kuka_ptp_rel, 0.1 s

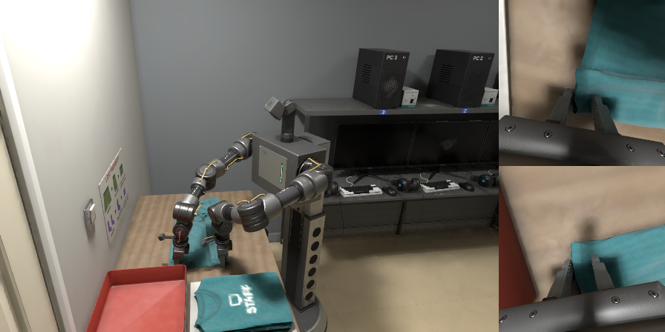R joints 80 -15 -110 32 -72 -4 -15, 637 -27 16, 17 -14 -98, -42 -91 5, 32. L joints 84 10 -111 100 -66 -8 -26, 448 68 15, -2 -6 -100, -41 -91 6, 34. Torso joints 749. Base. Camera 1041 1160 1025, -51 -76 -39, -84 55 2

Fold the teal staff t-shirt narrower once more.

R: PTP_REL {A1 -0.04, A2 -0.09, A3 -0.13, A4 -0.12, A5 -0.12, A6 -0.04, A7 -0.01}
R: GRIP(29.4)
L: PTP_REL {A1 0.03, A2 -0.05, A3 0.06, A4 0.06, A5 -0.05, A6 0.01, A7 0.11}
L: GRIP(31.0)
